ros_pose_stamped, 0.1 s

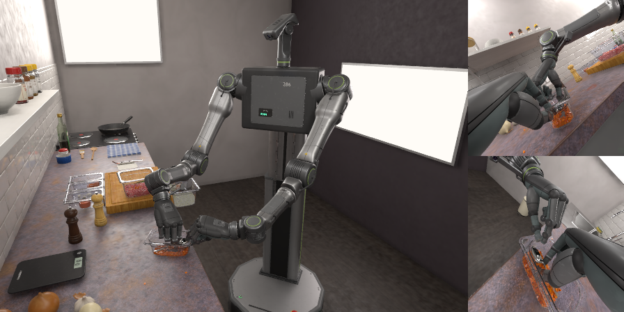R 728 -209 38, 8 2 -100, 59 81 7, 2, tips 18 41 148, 19 70 149, 7 52 89, -12 48 78, -26 46 71. L 719 -143 63, 17 -69 -71, -24 67 -71, 0, tips 18 -45 148, 19 -66 149, 7 -53 74, -12 -51 67, -26 -50 60. Camera 1582 399 722, -87 -37 -32, -39 92 0
right_pose: {position: {x: 0.7279, y: -0.2093, z: 0.0377}, orientation: {x: 0.309, y: 0.950, z: 0.024, w: 0.034}}
right_gripper: {position: 0.0024}
right_thumb: {thumb_x: 0.0177, thumb_y: 0.0409, thumb_z: 0.1481}
right_index: {index_x: 0.0187, index_y: 0.0703, index_z: 0.1494}
right_middle: {middle_x: 0.0069, middle_y: 0.0519, middle_z: 0.0886}
right_ring: {ring_x: -0.0118, ring_y: 0.0479, ring_z: 0.0784}
right_little: {little_x: -0.0256, little_y: 0.0462, little_z: 0.0710}
left_pose: {position: {x: 0.7186, y: -0.1428, z: 0.0632}, orientation: {x: -0.146, y: 0.912, z: -0.382, w: 0.032}}
left_gripper: {position: 0.0000}
left_thumb: {thumb_x: 0.0178, thumb_y: -0.0453, thumb_z: 0.1478}
left_index: {index_x: 0.0193, index_y: -0.0655, index_z: 0.1493}
left_middle: {middle_x: 0.0074, middle_y: -0.0534, middle_z: 0.0744}
left_ring: {ring_x: -0.0118, ring_y: -0.0511, ring_z: 0.0666}
left_little: {little_x: -0.0260, little_y: -0.0495, little_z: 0.0605}

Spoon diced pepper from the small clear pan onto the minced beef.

right_pose: {position: {x: 0.7279, y: -0.2095, z: 0.0371}, orientation: {x: 0.309, y: 0.950, z: 0.024, w: 0.033}}
right_gripper: {position: 0.0000}
right_thumb: {thumb_x: 0.0177, thumb_y: 0.0444, thumb_z: 0.1481}
right_index: {index_x: 0.0187, index_y: 0.0667, index_z: 0.1494}
right_middle: {middle_x: 0.0069, middle_y: 0.0519, middle_z: 0.0885}
right_ring: {ring_x: -0.0119, ring_y: 0.0483, ring_z: 0.0782}
right_little: {little_x: -0.0252, little_y: 0.0464, little_z: 0.0703}
left_pose: {position: {x: 0.7186, y: -0.1430, z: 0.0630}, orientation: {x: -0.146, y: 0.912, z: -0.383, w: 0.032}}
left_thumb: {thumb_x: 0.0183, thumb_y: -0.0534, thumb_z: 0.1456}
left_index: {index_x: 0.0215, index_y: -0.0541, index_z: 0.1451}
left_middle: {middle_x: 0.0073, middle_y: -0.0529, middle_z: 0.0751}
left_ring: {ring_x: -0.0121, ring_y: -0.0506, ring_z: 0.0668}
left_little: {little_x: -0.0252, little_y: -0.0487, little_z: 0.0609}
